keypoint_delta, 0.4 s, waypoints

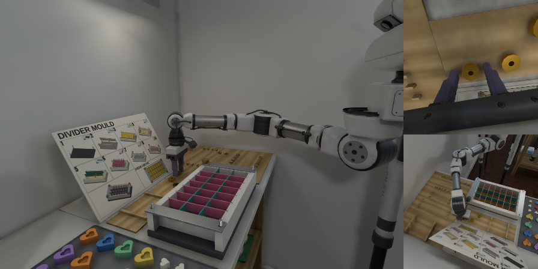R -111 380 888, 0 100 0, -35 0 -94, 45. Base. Camera 397, -1 24 97, 100 3 0

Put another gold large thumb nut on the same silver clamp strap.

R500501501497500489504500510 B501500500
